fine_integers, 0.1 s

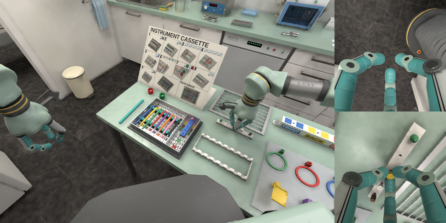R 427 -385 26, 0 0 -100, 70 -72 0, 7, tips 0 -12 146, 11 6 146, -10 5 146. L 419 290 144, 0 0 -100, -4 -100 0, 20, tips 0 18 146, 16 -9 147, -15 -9 147. Base. Head -11 49. Camera 102 -16 567, 65 -13 -75, -20 -98 0
42658,-38537,2634,29082,11854,-17,725,0,-1169,14612,1059,601,14638,-973,516,14647,41867,28980,14386,31360,-700,35,1962,0,1780,14646,1555,-919,14682,-1526,-873,14684,0,0,0,-1992,8484

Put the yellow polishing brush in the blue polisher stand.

42677,-38502,2895,29069,11852,-19,0,0,-932,14498,694,408,14472,-669,340,14469,41854,28962,14396,31360,-699,38,2035,0,1866,14703,1487,-892,14639,-1541,-870,14681,-4,-5,-1,-1997,8482
